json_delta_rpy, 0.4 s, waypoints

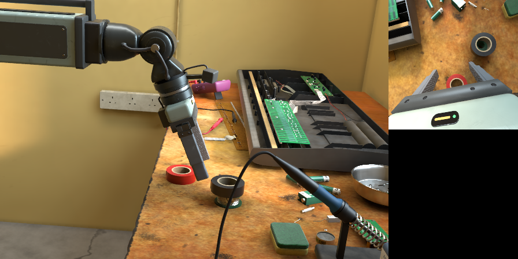R 493 -447 797, 27 -27 -92, -71 -70 0, 90. Camera -146 -1089 1161, 66 69 -31, 74 -67 6

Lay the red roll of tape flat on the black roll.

{"arm": {"position": {"x": -22.3, "y": 23.4, "z": -11.9}, "rotation": {"roll": 6.0, "pitch": 5.5, "yaw": 0.3}}}
